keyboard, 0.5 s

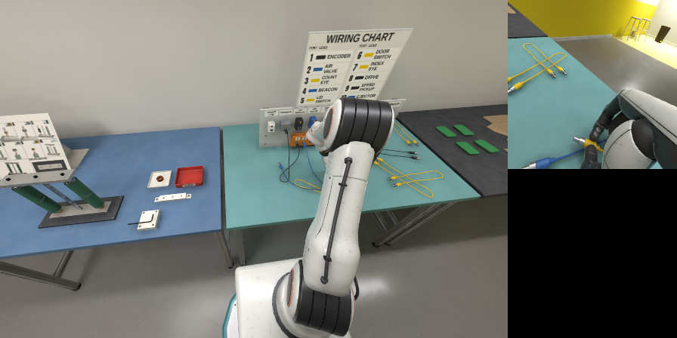R 421 717 590, 22 93 30, 63 10 -77, 0, tips 25 51 155, 26 79 157, 9 64 89, -14 61 80, -31 59 72. Base. Head -8 49. Camera 1594, 0 75 66, 100 0 0

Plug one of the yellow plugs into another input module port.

> a32 r2 w51 i1 q18 j4
